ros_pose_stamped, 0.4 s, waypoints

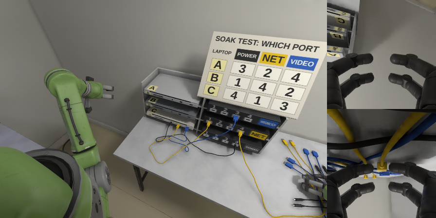R 648 -459 818, 70 35 -62, -45 89 0, 22, tips 18 -19 130, 18 19 130, -18 19 131, -18 -20 130. L 493 522 1109, 70 25 -66, -34 94 0, 25, tips 19 20 130, 18 -21 130, -18 -20 130, -18 20 131. Base. Head 25 41. Camera 109 35 1498, 68 32 -66, 42 -91 0
right_pose: {position: {x: 0.6477, y: -0.4587, z: 0.8180}, orientation: {x: -0.207, y: 0.876, z: 0.101, w: 0.425}}
right_gripper: {position: 0.0218}
right_thumb: {thumb_x: 0.0181, thumb_y: -0.0189, thumb_z: 0.1297}
right_index: {index_x: 0.0184, index_y: 0.0189, index_z: 0.1304}
right_middle: {middle_x: -0.0184, middle_y: 0.0189, middle_z: 0.1306}
right_ring: {ring_x: -0.0184, ring_y: -0.0195, ring_z: 0.1304}
left_pose: {position: {x: 0.4927, y: 0.5221, z: 1.1089}, orientation: {x: -0.159, y: 0.898, z: 0.070, w: 0.404}}
left_gripper: {position: 0.0247}
left_thumb: {thumb_x: 0.0187, thumb_y: 0.0201, thumb_z: 0.1302}
left_index: {index_x: 0.0184, index_y: -0.0206, index_z: 0.1301}
left_middle: {middle_x: -0.0184, middle_y: -0.0200, middle_z: 0.1305}
left_ring: {ring_x: -0.0184, ring_y: 0.0199, ring_z: 0.1307}
base: {forward: 0.0000, left: 0.0000, turn_left: 0.000}
head: {pan: 0.433, tilt: 0.722}

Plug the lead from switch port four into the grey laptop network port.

right_pose: {position: {x: 0.6469, y: -0.4569, z: 0.8120}, orientation: {x: -0.206, y: 0.876, z: 0.102, w: 0.424}}
right_gripper: {position: 0.0223}
right_thumb: {thumb_x: 0.0190, thumb_y: -0.0198, thumb_z: 0.1315}
right_index: {index_x: 0.0184, index_y: 0.0188, index_z: 0.1304}
right_middle: {middle_x: -0.0184, middle_y: 0.0175, middle_z: 0.1307}
right_ring: {ring_x: -0.0184, ring_y: -0.0196, ring_z: 0.1303}
left_pose: {position: {x: 0.4933, y: 0.5226, z: 1.1088}, orientation: {x: -0.159, y: 0.898, z: 0.070, w: 0.404}}
left_gripper: {position: 0.0250}
left_thumb: {thumb_x: 0.0187, thumb_y: 0.0204, thumb_z: 0.1309}
left_index: {index_x: 0.0184, index_y: -0.0204, index_z: 0.1297}
left_middle: {middle_x: -0.0184, middle_y: -0.0204, middle_z: 0.1311}
left_ring: {ring_x: -0.0184, ring_y: 0.0195, ring_z: 0.1307}
base: {forward: -0.0001, left: 0.0002, turn_left: 0.000}
